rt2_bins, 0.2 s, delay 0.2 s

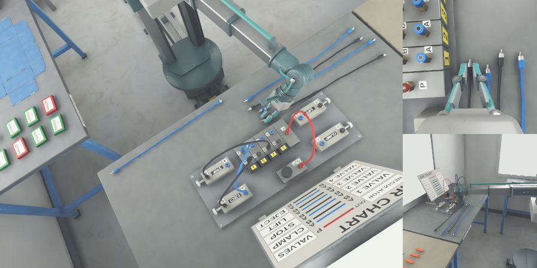R 838 21 19, -1 -53 -85, -100 3 0, 12. Base. Camera 1158 -243 1066, -36 1 -93, 51 84 -19

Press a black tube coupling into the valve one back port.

0 130 127 142 136 120 120 255 128 128 128
